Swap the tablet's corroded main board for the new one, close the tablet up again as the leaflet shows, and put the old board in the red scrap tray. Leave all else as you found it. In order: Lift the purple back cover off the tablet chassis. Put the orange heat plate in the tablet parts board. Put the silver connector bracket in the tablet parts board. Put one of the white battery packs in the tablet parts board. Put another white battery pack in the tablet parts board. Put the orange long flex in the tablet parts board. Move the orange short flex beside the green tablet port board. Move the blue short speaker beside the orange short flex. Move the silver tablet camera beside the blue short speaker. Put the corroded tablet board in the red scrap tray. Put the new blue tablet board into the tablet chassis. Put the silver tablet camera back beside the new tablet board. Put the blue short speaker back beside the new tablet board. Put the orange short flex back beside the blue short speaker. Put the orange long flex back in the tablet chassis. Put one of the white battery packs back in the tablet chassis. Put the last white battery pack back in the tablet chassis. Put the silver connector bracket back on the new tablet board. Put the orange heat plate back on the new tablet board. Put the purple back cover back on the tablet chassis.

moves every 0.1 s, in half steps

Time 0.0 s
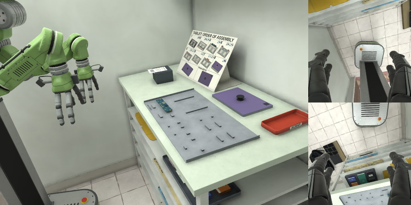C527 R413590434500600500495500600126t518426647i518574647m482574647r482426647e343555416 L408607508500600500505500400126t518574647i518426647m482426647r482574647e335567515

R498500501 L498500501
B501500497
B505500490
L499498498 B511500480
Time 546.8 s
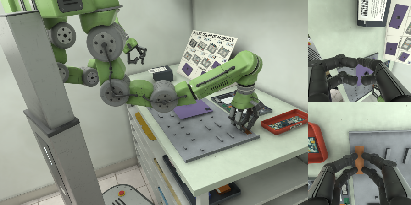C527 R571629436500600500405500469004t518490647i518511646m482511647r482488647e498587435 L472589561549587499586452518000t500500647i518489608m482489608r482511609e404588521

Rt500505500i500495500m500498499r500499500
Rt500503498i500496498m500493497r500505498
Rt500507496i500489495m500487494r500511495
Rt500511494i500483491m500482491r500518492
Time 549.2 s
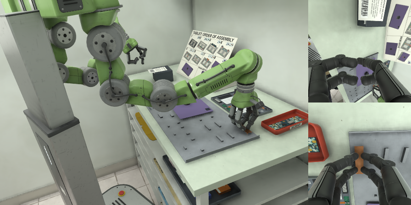C527 R571627435500600500405500469003t518491647i518511647m482509647r482488647e497586435 L472590561549587499586452518000t500500647i518489608m482489608r482511609e404588521

R499480504
R504484516
R511490526
R517494536
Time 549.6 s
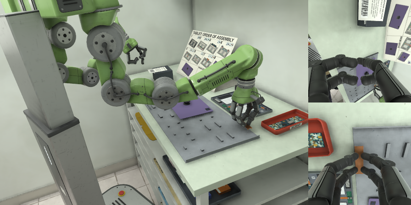C527 R573625439500600500405500469003t518491647i518511647m482509647r482488647e499584436 L472589561549587499586452518000t500500647i518489608m482489608r482511609e404588521

R520496544
R520498548
R520498548
R521498548
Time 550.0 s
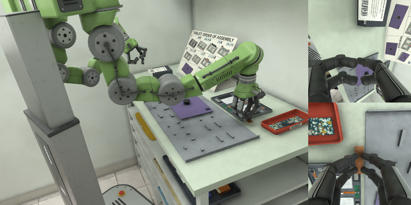C527 R578625449500600499405499469003t518491646i518510647m482509647r482488647e504583440 L473590561549587499586452518000t500500647i518489608m482489608r482511609e404588521

R521498546
R521498546
R521498546
R521496546
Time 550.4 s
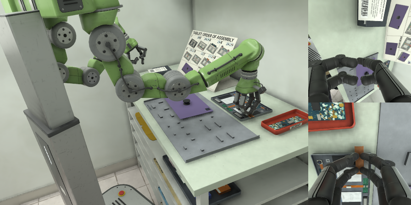C527 R583625459499600500405499469001t518492646i518509646m482507646r482490646e509581444 L472589561549587499586452518000t500500647i518489608m482489608r482511609e404588521

R521496546
R521498546
R521498546t500509496i500488495
R497498497500500500500t500499501i500503502m500502502r500499501
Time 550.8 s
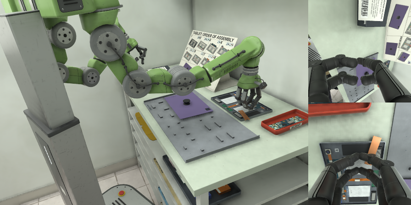C527 R588625468499600499405499469000t518494645i518506644m482504644r482493645e515579449 L472590561549587499586452518000t500500647i518489608m482489608r482511609e404588521

Rt500502501i500500502m500500502r500502501
Rt500502501i500499502m500500502r500502501
Ri500497500r500504500
Rt500504498i500495498m500495498r500505498
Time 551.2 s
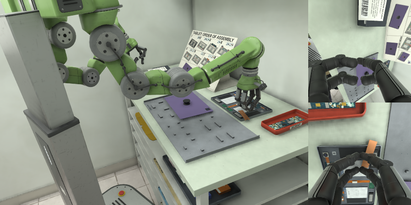C527 R586625464499600500405499469000t518494647i518507647m482506647r482492647e513580447 L472589561549587499586452518000t500500647i518489608m482489608r482511609e404588521

Rt500508496i500490495m500489495r500510495
Rt500502499i500496498m500495498r500504498
Rt500482505i500517505m500517505r500483505
Rt500460507i500535507m500537507r500465507
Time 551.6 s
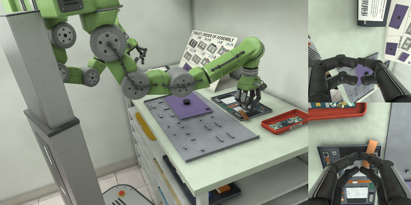C527 R586625464499600500405499469011t518486650i518513649m482511649r482486649e513580447 L472590561549587499586452518000t500500647i518489608m482489608r482511609e404588521

Rt500442502i500560502m500560502r500441502
Rt500453497i500546498m500555496r500454498
Rt500471494i500535493m500535493r500465493
Rt500486495i500517494m500517494
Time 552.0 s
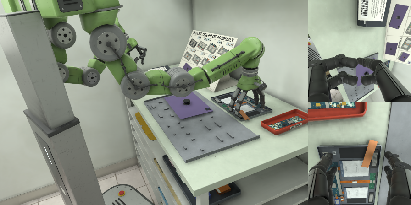C527 R586625464499600500405499469120t518431649i518567649m482569648r482432649e513580447 L472590561549587499586452518000t500500647i518489608m482489608r482511609e404588521

Rt500493497
Rm500503499
Rt500507500i500497500m500496500r500502499
R496498499500504500500t500515500i500490500m500490500r500509500
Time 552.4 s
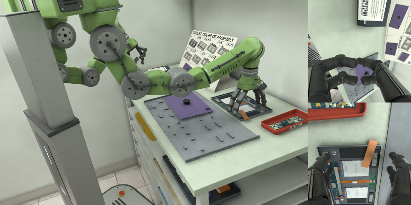C527 R586625464499600500405499469124t518431647i518571647m482571647r482429647e513580447 L472589561549587499586452518000t500500647i518489608m482489608r482511609e404588521

R493498498500508500500t500513500i500488500m500488500r500511500
R490498497502510499500t500508500i500489500m500489500r500511500
R490498497502510499500t500504500i500489500m500489500r500510500
R489498498502512499500t500503500i500488500m500489500r500511500
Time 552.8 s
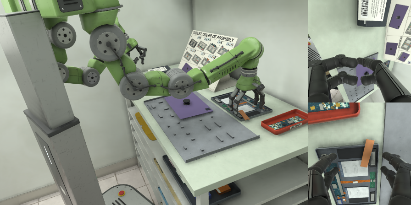C527 R584625464500600500403500476097t518443647i518556647m482556647r482443647e512581447 L472589561549587499586452518000t500500647i518489608m482489608r482511609e404588521

R489498498500512500500t500504500i500489500m500489500r500511500
R490498495500514500500t500506499i500489498m500489498r500511499
R490498497500514500500t500507499i500488493m500488494r500511496
R490500495502512499500t500508500i500488489m500488489r500511491
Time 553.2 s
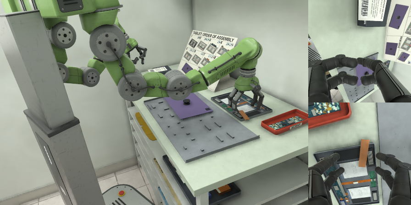C527 R583625463500600501401500485075t518450646i518541643m482541643r482457645e511582446 L472590561549587499586452518000t500500647i518489608m482489608r482511609e404588521

R490500495502512499500t500508499i500487486m500487486r500513485
R490502495502512499500t500509495i500489490m500489489r500512487
R490502497500510500500t500509491i500489494m500489494r500511492
R491506499500508500500t500509488i500490498m500490498r500510497
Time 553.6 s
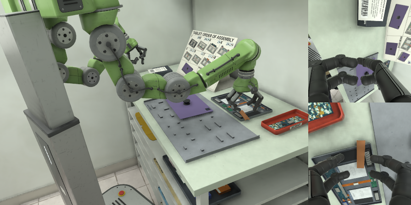C527 R581626463500600502400500493049t518461640i518527631m482527631r482472631e509584446 L472589561549587499586452518000t500500647i518489608m482489608r482511609e404588521

R494506500500506500500t500511489m500489500r500511500
R496510499t500510493i500495500m500495500r500505500
R497510499500502500500t500509496i500495500m500496500r500505500
R497510499t500508499m500498500r500503500
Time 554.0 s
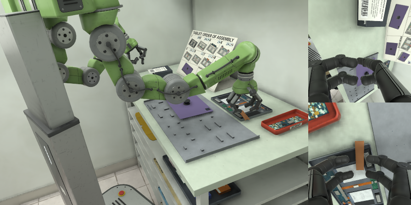C527 R581628463500600502400500496030t518474631i518520630m482520631r482480631e508585445 L472590561549587499586452518000t500500647i518489608m482489608r482511609e404588521

R497508499t500506499
R497504499t500505500i500499500
R497502499t500504500
Rt500501499i500498499m500497499r500503499
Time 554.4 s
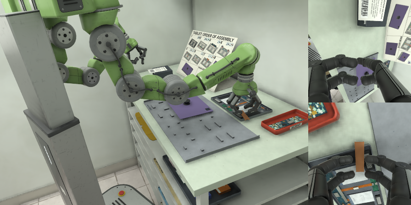C527 R581629462500600502400500496022t518480631i518518630m482518631r482482631e508586445 L472589561549587499586452518000t500500647i518489608m482489608r482511609e404588521

Rt500501500i500500501m500499500r500501500
Rt500501500i500501500m500501500r500499500
Rt500502500i500501500m500501500r500499500
hold
Rt500501500
hold
R498500501
hold
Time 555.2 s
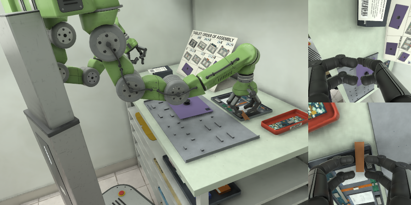C527 R581630462500600502400500496020t518482630i518518630m482518630r482482630e508586445 L472589561549587499586452518000t500500647i518489608m482489608r482511609e404588521

R496502499502500499500
R496504499
R496506499
R497506499
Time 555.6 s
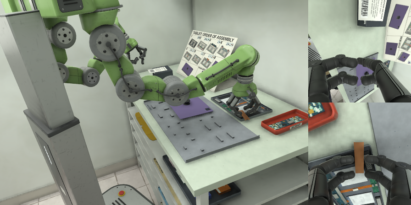C527 R581631462500600502400501496020t518482630i518518630m482518630r482482630e508587445 L472589561549587499586452518000t500500647i518489608m482489608r482511609e404588521

R498506501
R498506501
R497504499
hold
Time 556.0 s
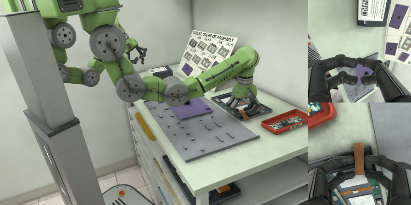C527 R581632462500600503400500496020t518482630i518518630m482518630r482482630e507588445 L472590561549587499586452518000t500500647i518489608m482489608r482511609e404588521

R497500499
R497500499
hold
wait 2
Rt500504500i500497500m500496500r500504500
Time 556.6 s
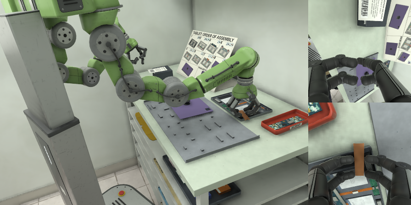C527 R581633462500600503400500496020t518482630i518518630m482518630r482482630e507588445 L472590561549587499586452518000t500500647i518489608m482489608r482511609e404588521

Rt500505500i500496500m500495500r500505500
Ri500496500
R498500501t500503500i500495500m500495500r500505500
Rt500500499i500498499m500497498r500503498
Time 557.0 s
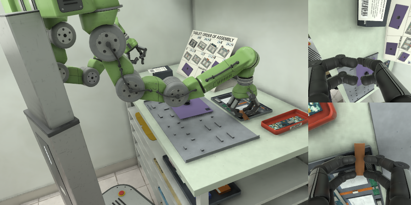C527 R581632462501600503400501496014t518486631i518516631m482515632r482485631e507588445 L472589561549587499586452518000t500500647i518489608m482489608r482511609e404588521

Rt500502498i500495497m500494497r500506497
Rt500504496i500492495m500491494r500509494
Rm500491495r500509495
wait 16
R497498499
R497496499
R498494501
R498492501
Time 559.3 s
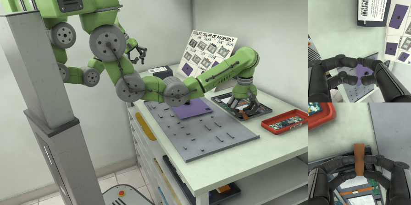C527 R581632462500600503400500496014t518485630i518515630m482515631r482485631e507588445 L473590561549587499586452518000t500500647i518489608m482489608r482511609e404588521

R498490501500500500500
R498490501
R502490506
R505490513
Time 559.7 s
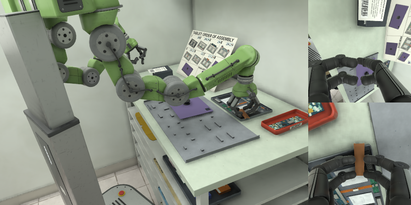C527 R581631463500600503400500496014t518485630i518515630m482515631r482485631e508587445 L472589561549587499586452518000t500500647i518489608m482489608r482511609e404588521

R510492522500498500500
R515494529499494498500
R516498533499492498500
R517498534499490498500
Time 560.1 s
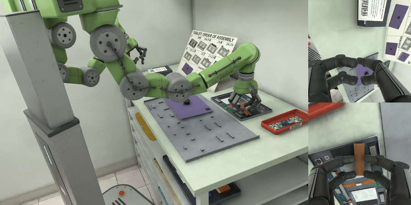C527 R584630468500600502400500492014t518485630i518515630m482515631r482485631e511585448 L472590561549587499586452518000t500500647i518489608m482489608r482511609e404588521

R517498534501490496500
R517498534501490496500
R517496534501490496500
R518496532499490496500
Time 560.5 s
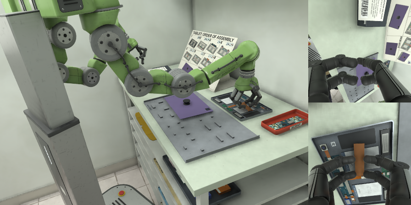C527 R588630476502600502401502485014t518485630i518515630m482515631r482485631e515582452 L472589561549587499586452518000t500500647i518489608m482489608r482511609e404588521

R518498532499490496500
R519498534501490497500
R517498534501490497500
R518498532501490496500t500504498
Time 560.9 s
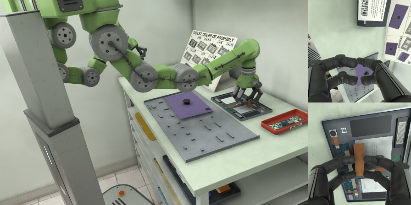C527 R592630482503600502403503478014t518485630i518515630m482515631r482485631e519579456 L472590561549587499586452518000t500500647i518489608m482489608r482511609e404588521

R516498533501490496500
R516498533501492496500
R516498533501492496500
R515498531501492497500
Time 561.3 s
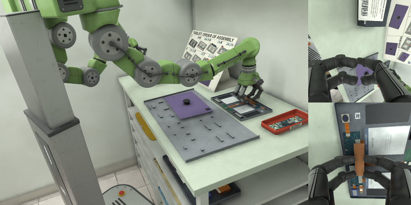C527 R596630489505600502404505472014t518485630i518515630m482515631r482485631e522575460 L472589561549587499586452518000t500500647i518489608m482489608r482511609e404588521

R512498528
R509500520
R505502509499500498500
R501504502
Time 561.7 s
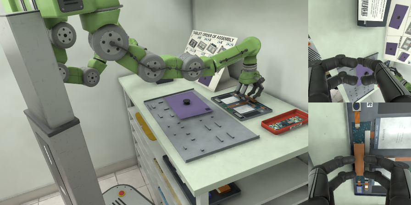C527 R599631494505600502405506469014t518485630i518515630m482515631r482485631e525571462 L472590561549587499586452518000t500500647i518489608m482489608r482511609e404588521

hold
hold
hold
R498498501
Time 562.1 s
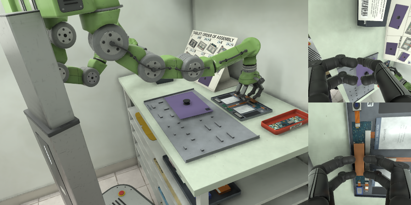C527 R599632494506600502405506469014t518485630i518515630m482515631r482485631e525571463 L472589561549587499586452518000t500500647i518489608m482489608r482511609e404588521

hold
R498500501
R497500499502500499500
R497500499
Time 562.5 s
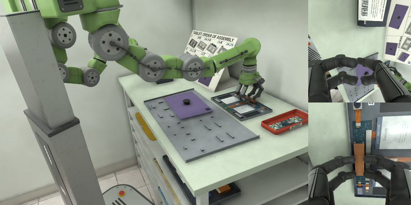C527 R599632494506600503405506470014t518485630i518515630m482515631r482485631e525571463 L472590561549587499586452518000t500500647i518489608m482489608r482511609e404588521

R497500499
hold
R498500501
hold
